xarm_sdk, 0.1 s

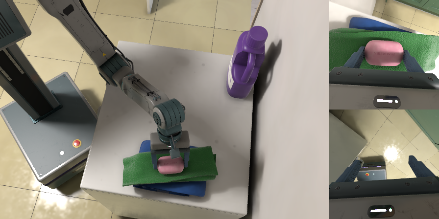R 724 -240 919, 0 0 -100, 0 -100 0, 110. L 708 275 938, 36 -22 -91, -53 -85 0, 84. Camera 902 110 1922, -33 24 -91, 59 81 0
right.set_servo_cartesian([724.2, -240.1, 919.4, 179.9, 0.1, 0.0])
right.set_gripper_position(850)
left.set_servo_cartesian([707.5, 275.2, 938.4, -179.9, -24.9, -31.9])
left.set_gripper_position(650)

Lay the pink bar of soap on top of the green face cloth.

right.set_servo_cartesian([724.2, -240.0, 919.5, 179.9, 0.1, 0.0])
left.set_servo_cartesian([707.4, 275.2, 939.0, -179.9, -24.9, -31.8])
left.set_gripper_position(757)
